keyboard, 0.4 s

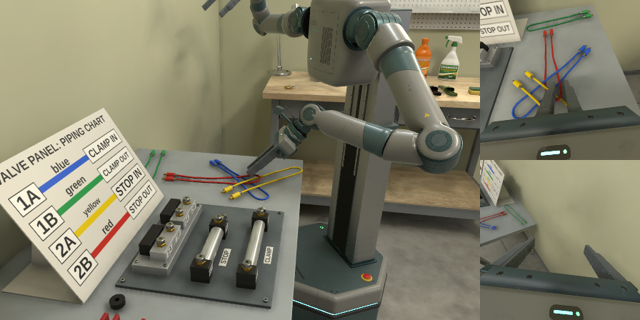R -115 66 1732, -68 64 -36, -57 -16 80, 128. L 37 516 1068, -70 71 7, 10 0 99, 22. Base. Camera 549, 0 41 91, 100 0 0

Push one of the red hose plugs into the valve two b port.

L> a1 f3
